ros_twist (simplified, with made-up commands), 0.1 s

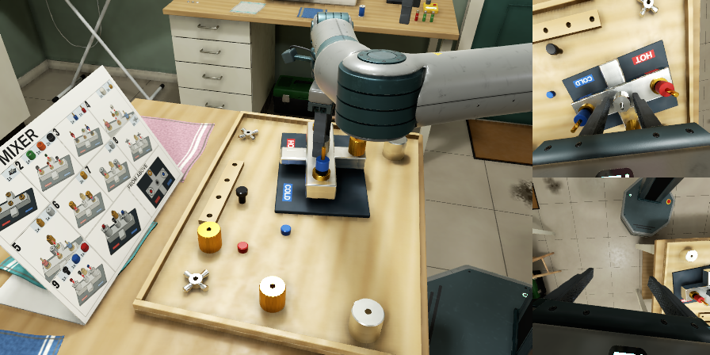R 476 -215 264, 0 0 -100, 0 100 0, 128. L 552 231 93, 1 0 -100, 14 -99 0, 54. Base. Camera 300 1063 687, 33 -71 -63, -91 -42 0

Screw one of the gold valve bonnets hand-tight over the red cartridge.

right_twist: {linear: {x: 0.000, y: 0.000, z: 0.000}, angular: {x: 0.00, y: 0.00, z: 0.00}}
right_gripper: {position: 0.128}
left_twist: {linear: {x: 0.005, y: 0.002, z: 0.100}, angular: {x: 0.00, y: 0.00, z: 0.00}}
left_gripper: {position: 0.054}
cmd_vel: {linear: {x: 0.000, y: 0.000}, angular: {z: 0.00}}
